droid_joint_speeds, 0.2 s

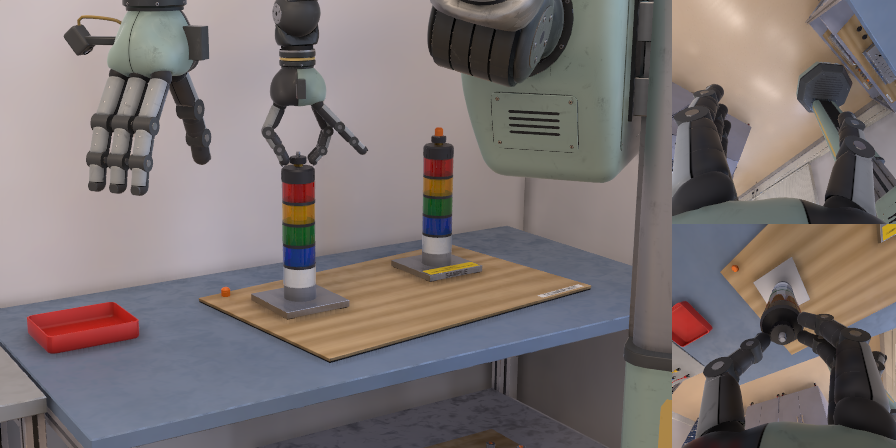R joints 122 42 -131 99 -69 21 -69, 547 -299 270, -1 0 -100, -85 -52 1, 31, tips 0 -25 145, 23 24 146, 0 23 147, -23 103 129. L joints 14 130 -6 127 -72 36 -144, 338 446 405, 0 0 -100, 0 -100 0, 126, tips 0 76 145, 23 -74 147, 0 -74 147, -23 -74 147. Torso joints 797. Base. Camera -246 1357 608, 39 -89 -24, -92 -40 0

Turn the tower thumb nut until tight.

[0.02, 0.03, -0.02, 0.03, -0.01, -0.01, -2.17, 0.75, 0.000, 0.000, 0.000, 0.000, 0.000, 0.000, 0.000, 0.000, 0.000, 0.000, 0.000, 0.000, 0.00, 0.00, 0.00, 0.00, 0.00, 0.00, 0.00, 0.00, 0.000, 0.000, 0.000, 0.000, 0.000, 0.000, 0.000, 0.000, 0.000, 0.000, 0.000, 0.000, 0.001, 0.000, 0.000, 0.00]
